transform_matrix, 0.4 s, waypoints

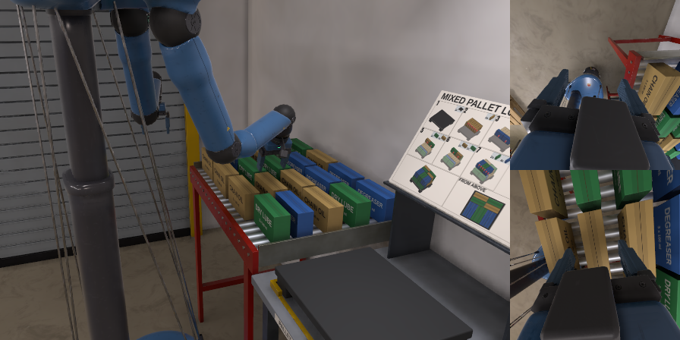R 516 95 160, 5 42 -91, 99 -11 0, 82. L 252 658 184, 0 0 -100, 94 -34 0, 94. Base. Camera -244 -1205 687, 44 83 -34, 88 -47 1
right matrix: 0.101 0.994 0.048 0.516 0.901 -0.112 0.419 0.095 0.421 0.001 -0.907 0.160; gripper: 0.082
left matrix: 0.341 0.940 -0.002 0.252 0.940 -0.341 0.001 0.658 0.000 -0.002 -1.000 0.184; gripper: 0.094
base: 0.000 0.000 0.000

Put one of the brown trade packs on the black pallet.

right matrix: 0.102 0.994 0.049 0.514 0.901 -0.113 0.418 0.093 0.421 0.002 -0.907 0.085; gripper: 0.080
